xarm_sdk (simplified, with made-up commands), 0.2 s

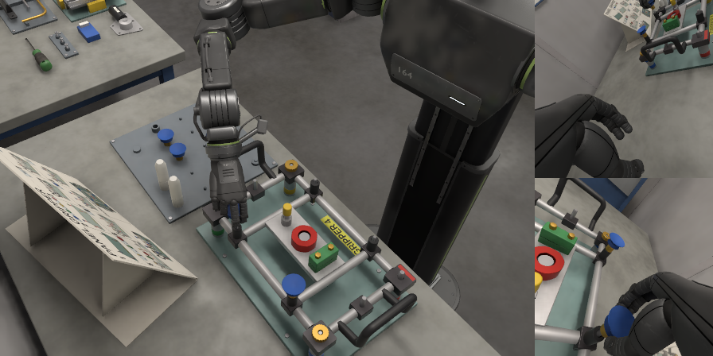R 515 -134 165, 3 0 -100, 56 83 1, 26, tips 13 18 104, 20 57 105, 6 57 105, -8 35 51, -18 34 46. L 435 508 234, 0 0 -100, -64 77 0, 32, tips 12 -17 104, 20 -61 106, 5 -62 105, -8 -34 55, -18 -33 50. Base. Camera 891 315 943, -47 -46 -76, -71 70 1
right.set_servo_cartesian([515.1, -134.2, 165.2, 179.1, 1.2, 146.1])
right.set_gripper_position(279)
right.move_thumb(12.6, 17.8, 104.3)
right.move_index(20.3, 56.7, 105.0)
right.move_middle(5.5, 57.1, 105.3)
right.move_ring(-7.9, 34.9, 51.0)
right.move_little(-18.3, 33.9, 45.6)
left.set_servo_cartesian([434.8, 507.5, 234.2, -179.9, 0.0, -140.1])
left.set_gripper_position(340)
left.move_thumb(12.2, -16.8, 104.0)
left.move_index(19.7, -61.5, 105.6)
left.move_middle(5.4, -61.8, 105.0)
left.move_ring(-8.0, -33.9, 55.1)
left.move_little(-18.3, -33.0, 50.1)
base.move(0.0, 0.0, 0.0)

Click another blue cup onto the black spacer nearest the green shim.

right.set_servo_cartesian([514.5, -134.3, 160.7, 178.3, 2.3, 150.1])
right.set_gripper_position(123)
right.move_thumb(13.4, 21.9, 103.5)
right.move_index(20.0, 54.5, 104.5)
right.move_middle(5.4, 54.9, 104.2)
right.move_ring(-8.0, 34.9, 50.9)
right.move_little(-18.1, 33.9, 45.5)
left.set_servo_cartesian([434.8, 507.6, 234.2, -179.9, 0.0, -140.1])
base.move(0.0, -0.1, 0.0)
